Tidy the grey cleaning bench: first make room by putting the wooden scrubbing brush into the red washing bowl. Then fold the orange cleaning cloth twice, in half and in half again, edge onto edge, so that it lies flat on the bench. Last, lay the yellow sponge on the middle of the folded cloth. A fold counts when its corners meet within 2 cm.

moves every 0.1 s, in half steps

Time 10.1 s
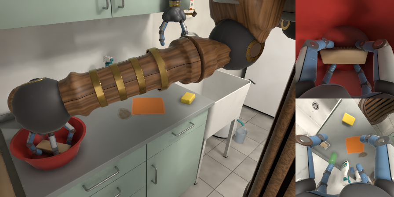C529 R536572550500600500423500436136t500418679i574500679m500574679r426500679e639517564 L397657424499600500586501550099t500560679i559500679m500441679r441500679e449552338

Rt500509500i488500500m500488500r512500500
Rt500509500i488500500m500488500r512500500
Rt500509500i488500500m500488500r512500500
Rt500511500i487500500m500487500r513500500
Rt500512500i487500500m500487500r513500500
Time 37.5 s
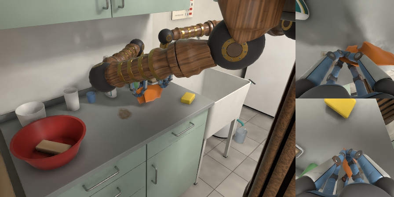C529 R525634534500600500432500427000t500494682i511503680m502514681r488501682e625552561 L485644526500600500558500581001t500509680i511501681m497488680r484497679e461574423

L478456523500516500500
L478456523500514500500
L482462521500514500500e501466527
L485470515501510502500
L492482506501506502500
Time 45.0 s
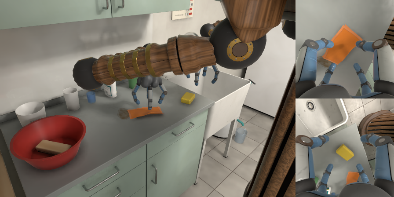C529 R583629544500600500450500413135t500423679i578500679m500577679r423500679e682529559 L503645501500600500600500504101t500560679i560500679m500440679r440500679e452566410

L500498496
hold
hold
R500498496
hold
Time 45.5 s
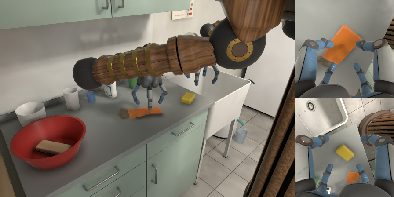C529 R583629544500600500450500413135t500423679i578500679m500577679r423500679e682529559 L503644501500600500600500504101t500560679i560500679m500440679r440500679e452566410

R500498496
hold
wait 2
Lt500507502i511500502m500493502r489500502
Lt500519503i536500502m500477503r464500502
Lt500538502i559500495m500463502r441500495
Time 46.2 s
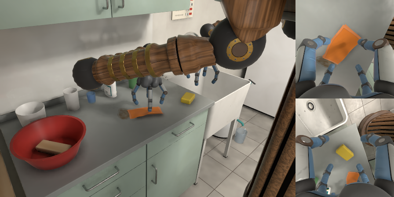C529 R583628544500600500450500413135t500423679i578500679m500577679r423500679e682529559 L503645501500600500600500504128t500573682i582500682m500426682r417500682e452566410

Lt500538499i569500480m500464499r431500480
Lt500528496i545500482m500472496r456500482
Lt500514497i524500486r473500483
Li512500490r488500490
hold
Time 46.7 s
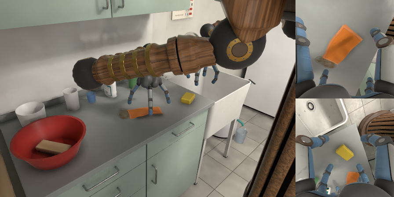C529 R583628544500600500450500413135t500423679i578500679m500577679r423500679e682529559 L503645501500600500600500504195t500610679i642500661m500391679r356500659e452566410

Lt500494500m500502500
L500502496t500486500m500508500
L499506494500498500500m500512500
L498508492500496500500t500491500m500511500
L495508491500496500500t500495500m500511500
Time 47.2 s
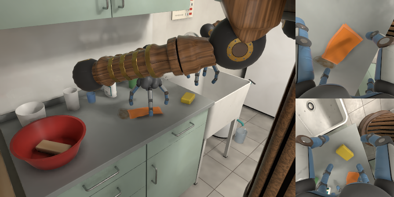C529 R583628544500600500450500413135t500423679i578500679m500577679r423500679e682529559 L502646500500600500600500506171t500595679i641500662m500404679r354500657e452567409

L495508491500496500500t500496500m500511500
L496510488500494500500t500495500m500511500
L496512488500494500500t500494500m500511500
L494512489500494500500t500493500m500511500
L494512489500494500500t500492500m500511500
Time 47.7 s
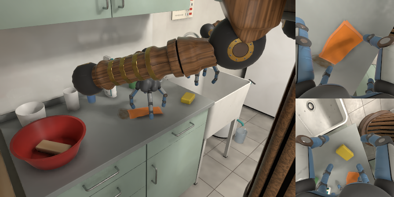C529 R583628544500600500450500413135t500423679i578500679m500577679r423500679e682529559 L501649498500600499599500511145t500586679i641500662m500421679r354500657e452569406

L496512488502494499500t500492500m500511500
L496512488502494499500t500492500m500512500
L497510490501494502500t500492500m500512500
L498508492t500492500m500512500e500500500
L498506492500498500500t500492500m500512500e499500498
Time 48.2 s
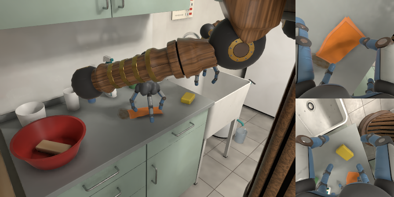C529 R583628544500600500450500413135t500423679i578500679m500577679r423500679e682529559 L500653496500600500599500516115t500573679i640500662m500438679r354500657e452571404

L499504494500496500500t500491500m500512500e499502498
L499504494t500489500m500513500
Lt500488500m500511500
Lt500487500m500506500
Lt500487500m500504500
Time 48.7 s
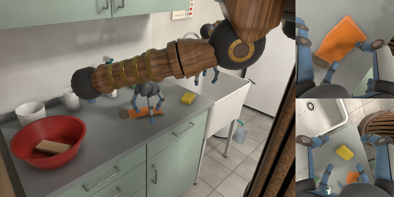C529 R583628544500600500450500413135t500423679i578500679m500577679r423500679e682529559 L500653495500600500598500518082t500555679i640500662m500454679r354500657e452571403

hold
Lt500495498i504500496m500510497r502500502
L501502497t500499500i505500495m500501500r499500500
L501514497t500497499m500502499r500501500
L500524496t500492498i503500497m500507498r504500504
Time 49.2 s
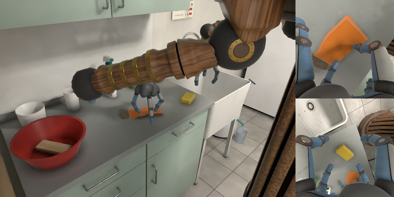C529 R583628544500600500450500413135t500423679i578500679m500577679r423500679e682529559 L500656495500600500598500517069t500547678i640500663m500458678r355500659e452572403

L500524496t500498500i506500495m500497500r501500500
L498520496t500500501m500496501r497500497
L501516497
L501514497m500497501
hold
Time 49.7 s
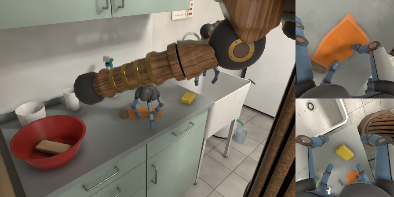C529 R583628544500600500450500413135t500423679i578500679m500577679r423500679e682529559 L500661495500600500598500517069t500545679i645500658m500456679r354500657e454575403

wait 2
Lt500497500m500503500
Lt500496500m500504500
Lt500495500m500504500
Lt500496500m500504500
Lt500496500m500504500
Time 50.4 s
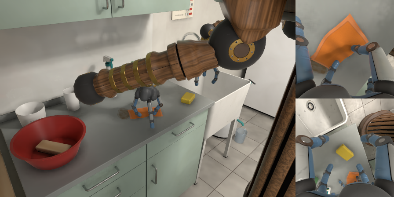C529 R583628544500600500450500413135t500423679i578500679m500577679r423500679e682529559 L500661495500600500598500518061t500540679i646500658m500460679r354500657e454575402

Lt500496500m500504500
Lt500496500m500504500
Lt500496500m500504500
Lt500496500m500504500
Lt500496500m500504500
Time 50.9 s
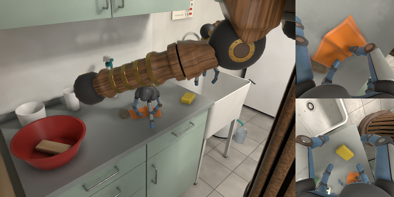C529 R583628544500600500450500413135t500423679i578500679m500577679r423500679e682529559 L500661495500600500598500518050t500534678i646500658m500465679r354500657e454575402

Lt500496500m500505500
Lt500496500m500505500
L501500497t500496500m500505500
Lt500496501m500505500
Lt500496501m500506500
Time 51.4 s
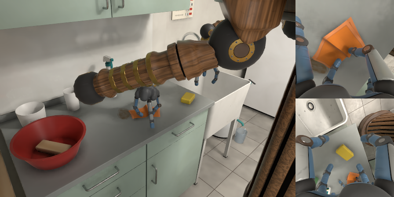C529 R583628544500600500450500413135t500423679i578500679m500577679r423500679e682529559 L500661495500600500598500518039t500528679i646500658m500470679r354500657e454575402

Lt500496500m500506499
L501502497t500495500m500507499
Lt500495500m500507499
Lt500496500
Lt500495500m500505500
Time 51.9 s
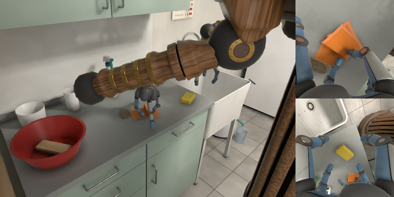C529 R583628544500600500450500413135t500423679i578500679m500577679r423500679e682529559 L500661495500600500598500518024t500521679i646500658m500477679r354500657e454575402

Lt500495500m500506500
Lt500495500
Lt500494500m500502499
Lt500496498m500507497
L501502497t500487493i498500502m500520490r505500504
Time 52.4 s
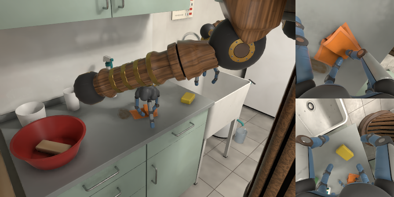C529 R583628544500600500450500413135t500423679i578500679m500577679r423500679e682529559 L500660495500600500598500517019t500516680i646500658m500478680r354500657e454575403

Lt500480487i494500505m500532481r507500506
Lt500479486i490500508m500534477r508500506
Lm500529480r508500506
L498502496i492500506m497523484r508500506
Li492500506r508500505
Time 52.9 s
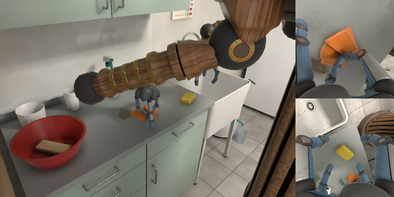C529 R583628544500600500450500413135t500423679i578500679m500577679r423500679e682529559 L500660495500600500598500517000t500511676i636500666m503492674r365500666e454575403

Li492500505r508500505
Li492500505r508500505
Lr508500505
L501488497i494500503r509500505
L501470497r509500504
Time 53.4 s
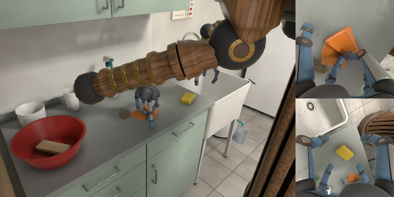C529 R583629544500600500450500413135t500423679i578500679m500577679r423500679e682529559 L500659495500600500598500517000t500511676i625500673m503492674r377500674e453575403

L501458497i495500502r507500503
L505452497i495500502e493476508
L511452499502500490500i495500502e492482497
L512454501502500478500i496500502r501500501
L516458501505500470500
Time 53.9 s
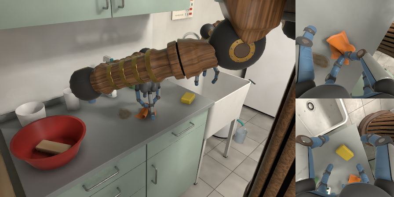C529 R583629544500600500450500413135t500423679i578500679m500577679r423500679e682529559 L502647495507600501598493518000t500511676i617500676m503492674r384500676e451571401

L519460501506500468500
L521460500506500468500
L523460501506498468500
L522464502506498469500
L519470501506500472500e507520483
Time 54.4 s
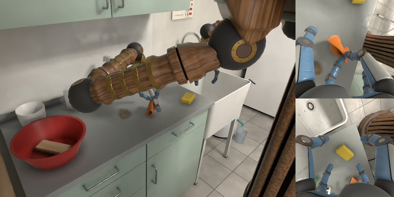C529 R583628544500600500450500413135t500423679i578500679m500577679r423500679e682529559 L509636497536593507591463517000t500511677i616500677m503492674r384500677e452578392

L513482500504500482500
L504492498501500493500
L501498497
hold
hold
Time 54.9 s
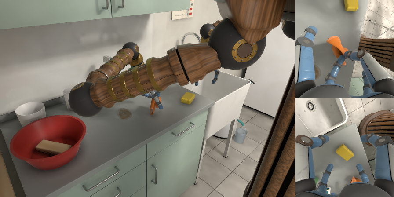C529 R583628544500600500450500413135t500423679i578500679m500577679r423500679e682529559 L511633497544590508588456516000t500511677i616500677m503492674r384500677e453579391

hold
hold
L501500497
hold
hold
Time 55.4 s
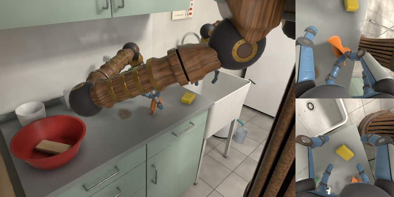C529 R583628544500600500450500413135t500423679i578500679m500577679r423500679e682529559 L511634497544590508588456516000t500511677i616500677m503493674r384500677e453579391

hold
hold
hold
hold
hold
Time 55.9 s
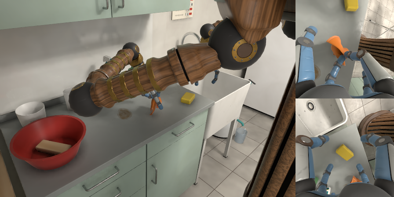C529 R583628544500600500450500413135t500423679i578500679m500577679r423500679e682529559 L511634497544590508588456516000t500511677i616500677m503493674r384500677e453579391

hold
hold
hold
hold
hold
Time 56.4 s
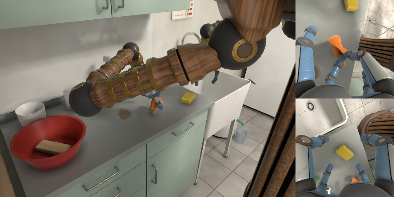C529 R583628544500600500450500413135t500423679i578500679m500577679r423500679e682529559 L511634497544590508588456516000t500511677i616500677m503493674r384500677e453579391

hold
hold
hold
hold
hold
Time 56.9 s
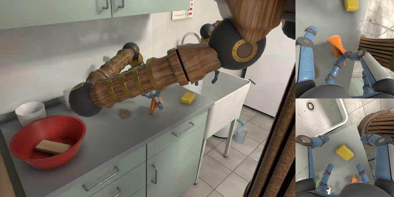C529 R583628544500600500450500413135t500423679i578500679m500577679r423500679e682529559 L511634497544590508588456516000t500511677i616500677m503493674r384500677e453579391

hold
hold
hold
hold
hold
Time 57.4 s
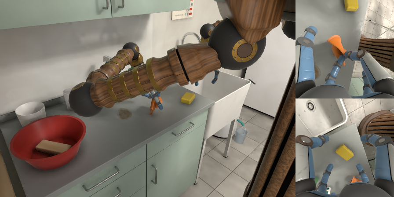C529 R583628544500600500450500413135t500423679i578500679m500577679r423500679e682529559 L511634497544590508588456516000t500511677i616500677m503493674r384500677e453579391

hold
hold
R510498477498500505500 L496496502503500489500
R521496455497500511500 L495492507505500479500
R532492433498500517500 L497492508505500475500
R539492416495500521500e580522462 L498492510505500475500
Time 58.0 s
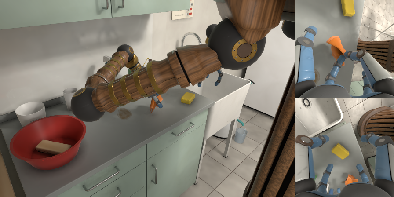C529 R587628535492600499450495414135t500423679i578500679m500577679r423500679e692532555 L511632499555583510582444515000t500511677i616500677m503493674r384500677e455584389

R542494412493500522500e585522455 L497492511504500478500
R538494419495500521500 L495494512504500478500
R525496444496500514500 L494494510506500477500
R510498477497500506500 L496494509504500478500
R500500496 L496496505502500487500
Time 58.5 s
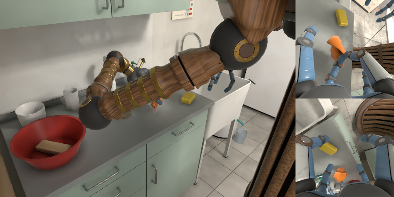C529 R595626518477597495452484414135t500423679i578500679m500577679r423500679e710537544 L510630502572568513567427512000t500511677i616500677m503493674r384500677e459591389

L500500500
hold
R503498496
hold
hold
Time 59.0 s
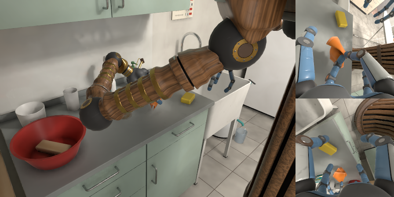C529 R595627518477597494452484414135t500423679i578500679m500577679r423500679e710537544 L510630502573567513566426512000t500511677i616500677m503493674r384500677e459592389

hold
hold
hold
hold
hold
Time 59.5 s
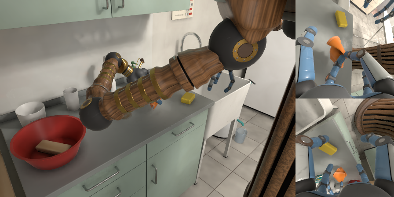C529 R594627518477597494452484414135t500423679i578500679m500577679r423500679e710537544 L510630503573567513566426512000t500511677i616500677m504493674r384500677e459591389

hold
hold
hold
hold
hold
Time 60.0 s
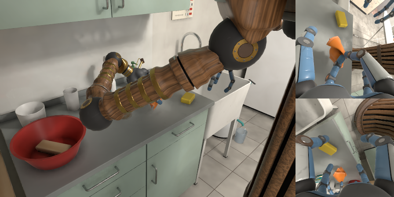C529 R594627518477597494452484414135t500423679i578500679m500577679r423500679e710537544 L510630503573567513566426512000t500511677i616500677m504493674r384500677e459591389

hold
hold
hold
hold
hold
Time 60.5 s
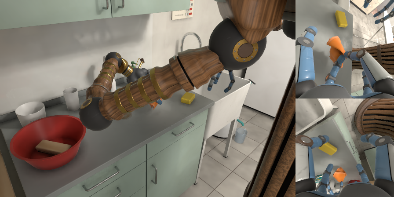C529 R594627518477597494452484414135t500423679i578500679m500577679r423500679e710537544 L510630503573567513566426512000t500511677i616500677m504493674r384500677e459591389

hold
hold
Lm496522484
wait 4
L484504491
L467510484
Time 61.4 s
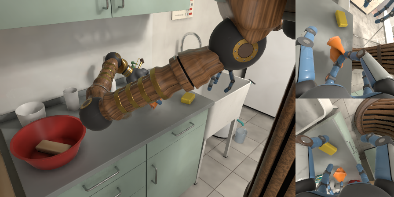C529 R595627518477597494452484414135t500423679i578500679m500577679r423500679e710537544 L509631502573567513566426512000t500511677i616500677m504493674r384500677e459592388

L458514481e496496488
L457516478e495494487
L457520475e497498486
L460522476e500502487
L462522475e500502487
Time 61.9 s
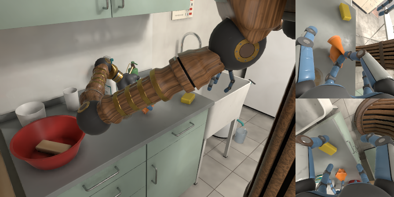C529 R594627518477597494452484414135t500423679i578500679m500577679r423500679e710537544 L497636496573567514566426512000t500511677i616500677m504493674r384500677e459592383

L465522473e500502487
L466526470e501504486
L471530470e504506486
L475528475e504506491
L480522479e502504495
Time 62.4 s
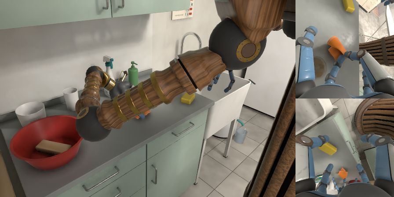C529 R594627518477597494452484414135t500423679i578500679m500577679r423500679e710537544 L488644489573567514566426512000t500511676i616500677m504493674r384500677e460593378

L491512487
hold
hold
hold
hold
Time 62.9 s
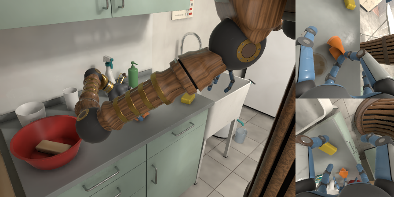C529 R594627518477597494452484414135t500423679i578500679m500577679r423500679e710537544 L486645488573567513566426512000t500511676i616500677m504493674r384500677e460594377

hold
hold
hold
hold
hold
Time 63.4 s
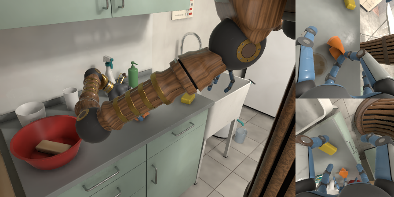C529 R594627518477597494452484414135t500423679i578500679m500577679r423500679e710537544 L486645488573567513566426512000t500511676i616500677m504493674r384500677e460594377

hold
hold
hold
hold
hold
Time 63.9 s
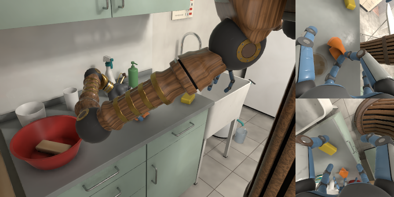C529 R594627518477597494452484414135t500423679i578500679m500577679r423500679e710537544 L486645488573567513566426512000t500511676i616500677m505493674r384500677e460594377

hold
hold
hold
hold
hold
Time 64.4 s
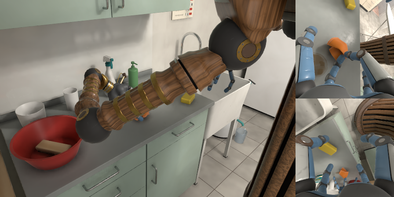C529 R594627518477597494452484414135t500423679i578500679m500577679r423500679e710537544 L486645488573567513566426512000t500511676i616500677m505493674r384500677e460594377

hold
hold
hold
hold
hold
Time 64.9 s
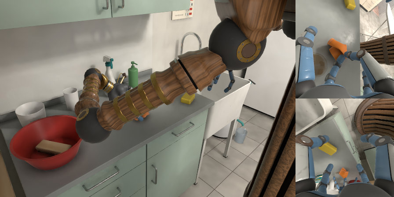C529 R594627518477597494452484414135t500423679i578500679m500577679r423500679e710537544 L486645488573567513566426512000t500511676i616500677m505493674r384500677e460594377

hold
hold
hold
hold
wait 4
L504478500
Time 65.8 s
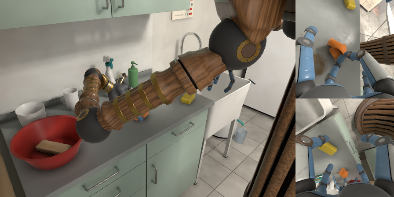C529 R594627518477597494452484414135t500423679i578500679m500577679r423500679e710537544 L487645488573567513566426512000t500510676i616500677m505493674r384500677e460594377

L510456502499500503500
L518444500500500504500
L524444494500502504500
L528454485499514503500e484474508
L534468475501526502500e484474522
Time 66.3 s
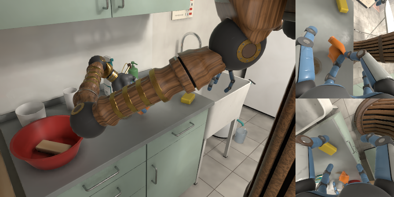C529 R594627518477597494452484414135t500423679i578500679m500577679r423500679e710537544 L493631486571570508570429507000t500510676i616500677m506493674r384500677e457589377

L540480468501534502500
L544488463501536502500
L546494458500536500500
L546496455500538500500
L547496457499538503500e491478525
